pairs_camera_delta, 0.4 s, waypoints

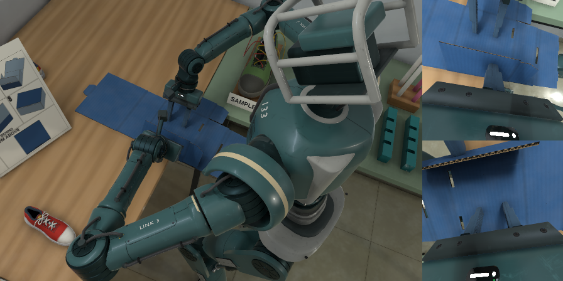R -110 -67 1256, -25 76 59, -92 -37 9, 44. L -121 10 1169, 16 -4 99, 90 42 -13, 0. Base. Camera 1838, 13 -54 -83

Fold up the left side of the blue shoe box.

R: position x=+0 y=+3 z=+3 rotation rx=-0.2 ry=+0.0 rz=-0.2 grip=+1 | L: position x=-1 y=-4 z=+8 rotation rx=-6.9 ry=-3.2 rz=+0.8 | base forward=+0 left=+0 turn_left=+0.0
